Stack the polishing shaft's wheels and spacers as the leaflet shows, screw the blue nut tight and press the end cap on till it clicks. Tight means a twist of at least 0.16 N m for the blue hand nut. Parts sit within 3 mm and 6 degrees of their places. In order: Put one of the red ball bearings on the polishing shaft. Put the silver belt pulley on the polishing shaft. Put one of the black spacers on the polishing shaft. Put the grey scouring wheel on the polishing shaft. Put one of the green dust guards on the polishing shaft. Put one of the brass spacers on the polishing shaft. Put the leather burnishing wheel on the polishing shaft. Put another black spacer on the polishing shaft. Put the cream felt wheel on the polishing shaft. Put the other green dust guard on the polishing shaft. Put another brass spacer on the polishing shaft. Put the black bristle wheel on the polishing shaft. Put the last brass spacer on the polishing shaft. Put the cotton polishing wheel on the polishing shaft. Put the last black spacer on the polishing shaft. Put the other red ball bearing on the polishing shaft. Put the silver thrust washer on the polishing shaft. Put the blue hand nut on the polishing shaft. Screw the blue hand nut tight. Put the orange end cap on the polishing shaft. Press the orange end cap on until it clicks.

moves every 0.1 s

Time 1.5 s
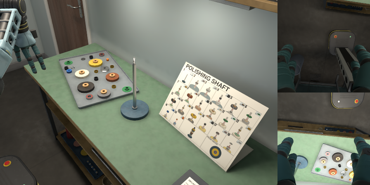C537 R394615451500600500427500568112t519434631i519566631m481566631r481434631e389593382 L272615557500600500573500432112t519566631i519434631m481434631r481566631e199552534

R499500499 L499500499
L500500498499500499500
L504503494496501497500
L512507487490502493500e500509509
L522511477482503488500e501515515
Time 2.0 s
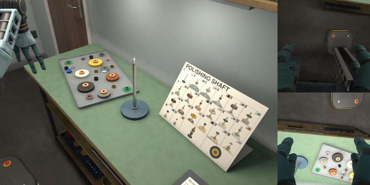C537 R394615450500600500427500568112t519434631i519566631m481566631r481434631e389593382 L274616555503600496572495431112t519566631i519434631m481434631r481566631e199554536

L532512467473503482500e501523520
L542509458464502475500e500534524
L550502453457499469500e499545527
L556490454450494464500e499556527
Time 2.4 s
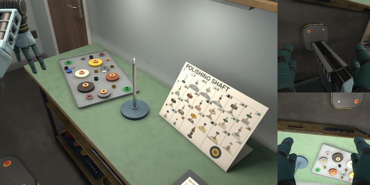C537 R394615450500600500427500568112t519434631i519566631m481566631r481434631e389593382 L288619542526588460564454439112t519566631i519434631m481434631r481566631e200563543

L560477463444487461500e498566524
L560466481439479459500e497576517
L557463508435469461500e497583508
L551471538430458467500e495590495
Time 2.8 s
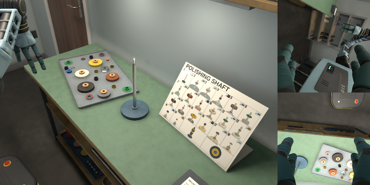C537 R394615451500600500427500568112t519434631i519566631m481566631r481434631e389593382 L309608532566527429537407499112t519566631i519434631m481434631r481566631e199586550

R499499499 L545492562423450481500e497592483
L539520570415449500500e498590470
L532545561409457516500e501582461
L525563543404467523500e503573455
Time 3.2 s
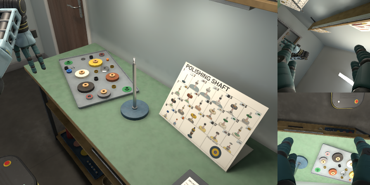C537 R394615451500600500427500568112t519434631i519566631m481566631r481434631e389593382 L324609554595473481503449586112t519566631i519434631m481434631r481566631e199615543

L517573524401473523500
L507577514400475520500
L494575514398475515500
L478568522398472509500
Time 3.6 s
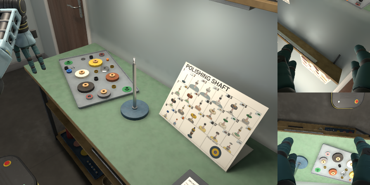C537 R394615450500600500427500568112t519434631i519566631m481566631r481434631e389593382 L328634564596505527475556579112t519566631i519434631m481434631r481566631e202635526

L463560528398468504500
L452552524401467500500e520531453
L447544510406468496500e522527454
L448535494413472494500e522523455
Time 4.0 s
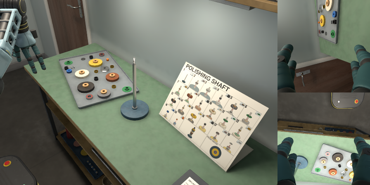C537 R394615450500600500427500568112t519434631i519566631m481566631r481434631e389593382 L314654572584544531465588470112t519566631i519434631m481434631r481566631e207646510

L453526481422477494500e521518461
L459517474432482493500e519513467
L465509472443487494500e517509472
L471504474454491494500e514506477
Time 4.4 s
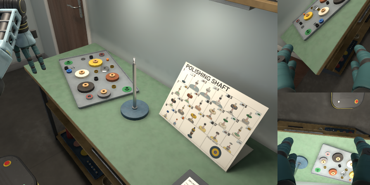C537 R394615450500600500427500568112t519434631i519566631m481566631r481434631e389593382 L300661565583554510484542411112t519566631i519434631m481434631r481566631e214651497

L477501478464494496500e511504483
L484500483475496497500e508503488
L490499490485498498500
hold
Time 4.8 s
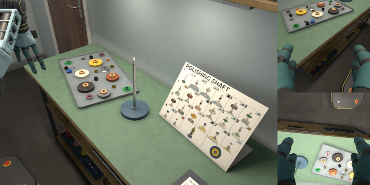C537 R394615450500600500427500568112t519434631i519566631m481566631r481434631e389593382 L293662557586550494492502400112t519566631i519434631m481434631r481566631e217652492

L498499499498500500500
hold
hold
hold
hold
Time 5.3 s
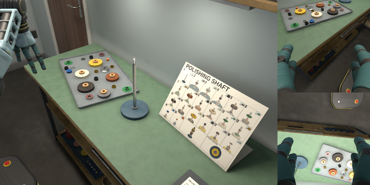C537 R394615450500600500427500568112t519434631i519566631m481566631r481434631e389593382 L293662557586550493492500400112t519566631i519434631m481434631r481566631e217653492

hold
L498499499
hold
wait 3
B503497495
